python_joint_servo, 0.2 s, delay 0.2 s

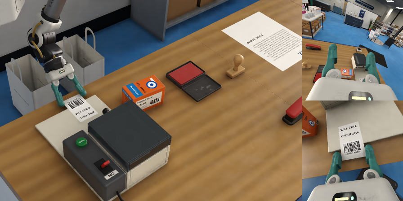R joints -36 86 4 120 67 -61 -151, 286 -170 16, 53 -56 -64, -72 -69 0, 58. L joints 63 53 72 133 113 33 0, 464 -1 412, 55 -83 -7, -83 -56 5, 72. Torso joints 901. Camera 516 -1106 951, 0 71 -70, 99 7 7
right.servo_j([-0.635, 1.495, 0.061, 2.098, 1.165, -1.056, -2.634])
right.gripper.move(0.058)
left.servo_j([1.092, 0.931, 1.250, 2.327, 1.967, 0.567, -0.002])
left.gripper.move(0.072)
torso.move(0.901)

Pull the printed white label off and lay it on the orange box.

right.servo_j([-0.627, 1.413, 0.050, 2.179, 1.153, -1.048, -2.630])
right.gripper.move(0.050)
